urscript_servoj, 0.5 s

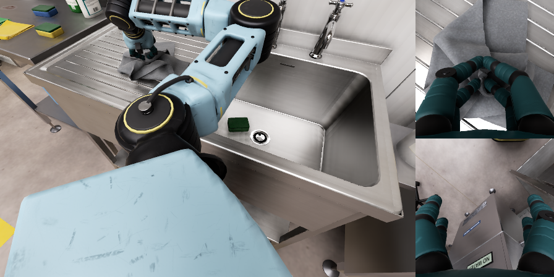R joints 144 54 -126 110 -59 91 136, 418 -242 1033, 0 0 -100, 0 100 0, 112, tips 19 -66 131, 19 66 131, -19 66 131, -19 -66 131. L joints 98 31 83 112 118 75 -159, 90 738 960, 12 60 -79, 98 -19 0, 0, tips 19 3 132, 19 -7 132, -19 -12 132, -19 6 132. Torso joints 609. Camera 78 70 1300, 20 56 -80, 94 -34 0
servoj([2.5209, 0.9426, -2.1981, 1.9132, -1.0303, 1.5914, 2.3742]) # right
rq_move(0) # right
set_thumb([0.019, -0.066, 0.131]) # right
set_index([0.019, 0.066, 0.131]) # right
set_middle([-0.019, 0.066, 0.131]) # right
set_ring([-0.019, -0.066, 0.131]) # right
servoj([1.7139, 0.5369, 1.4505, 1.9545, 2.0517, 1.3022, -2.7750]) # left
rq_move(255) # left
set_thumb([0.019, 0.003, 0.132]) # left
set_index([0.019, -0.007, 0.132]) # left
set_middle([-0.019, -0.012, 0.132]) # left
set_ring([-0.019, 0.006, 0.132]) # left
set_torso([0.609])

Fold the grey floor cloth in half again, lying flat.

servoj([1.7134, 0.5379, 1.4528, 1.9533, 2.0515, 1.3010, -2.7744]) # left
rq_move(188) # left
set_thumb([0.019, 0.023, 0.131]) # left
set_index([0.019, -0.023, 0.131]) # left
set_middle([-0.019, -0.024, 0.131]) # left
set_ring([-0.019, 0.025, 0.130]) # left
